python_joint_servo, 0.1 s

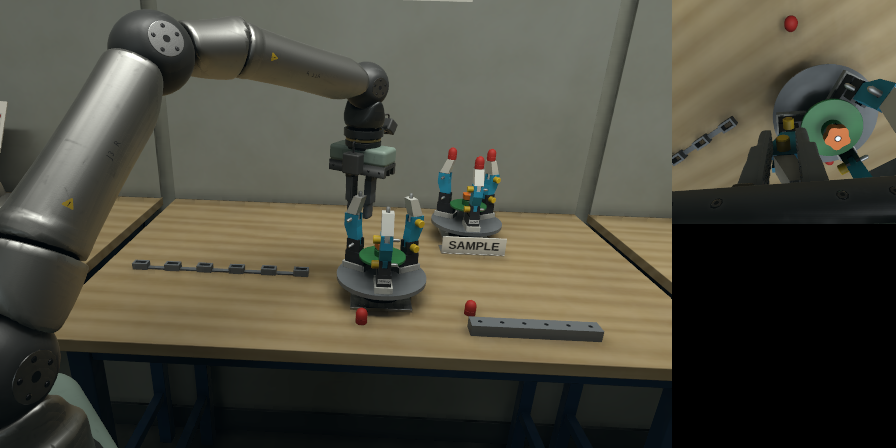R joints -33 41 -39 71 25 76 -22, 637 110 152, -1 0 -100, 29 -96 0, 22. Torso joints 460. Base. Camera 19 -498 465, 63 68 -37, 74 -67 3
arm.servo_j([-0.572, 0.715, -0.680, 1.245, 0.436, 1.332, -0.385])
arm.gripper.move(0.022)
torso.move(0.460)
base.move(0.000, 0.000, 0.000)

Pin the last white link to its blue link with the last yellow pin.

arm.gripper.move(0.028)
